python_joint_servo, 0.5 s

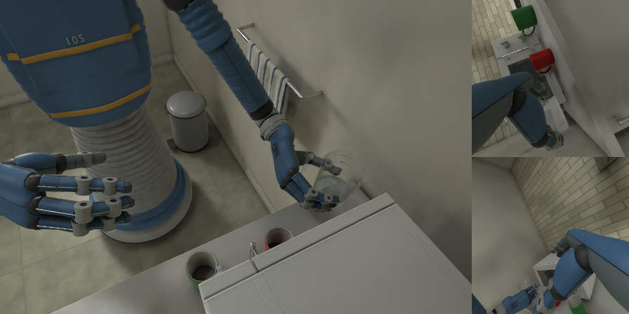R joints 129 4 1 100 -66 71 82, 742 -18 367, -2 93 -36, 90 17 39, 154, tips 26 -17 196, 37 167 199, 7 168 200, -22 168 194. L joints 105 -6 -25 98 -2 69 -56, 844 516 103, 70 67 -25, -68 73 4, 98, tips 28 -11 198, 37 -134 200, 7 -136 199, -22 -138 193. Torso joints 365. Camera 1185 45 882, -56 28 -78, 44 90 0
right.servo_j([2.252, 0.066, 0.013, 1.753, -1.147, 1.245, 1.428])
right.gripper.move(0.154)
right.move_thumb(0.026, -0.017, 0.196)
right.move_index(0.037, 0.167, 0.199)
right.move_middle(0.007, 0.168, 0.200)
right.move_ring(-0.022, 0.168, 0.194)
left.servo_j([1.832, -0.103, -0.445, 1.717, -0.034, 1.201, -0.977])
left.gripper.move(0.098)
left.move_thumb(0.028, -0.011, 0.198)
left.move_index(0.037, -0.134, 0.200)
left.move_middle(0.007, -0.136, 0.199)
left.move_ring(-0.022, -0.138, 0.193)
torso.move(0.365)

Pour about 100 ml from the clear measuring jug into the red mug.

right.servo_j([2.252, 0.066, 0.013, 1.753, -1.145, 1.244, 1.427])
left.servo_j([2.102, -0.117, -0.421, 1.868, -0.568, 0.979, -0.737])
left.gripper.move(0.083)
left.move_thumb(0.025, -0.043, 0.195)
left.move_index(0.037, -0.116, 0.199)
left.move_middle(0.007, -0.126, 0.198)
left.move_ring(-0.022, -0.135, 0.193)
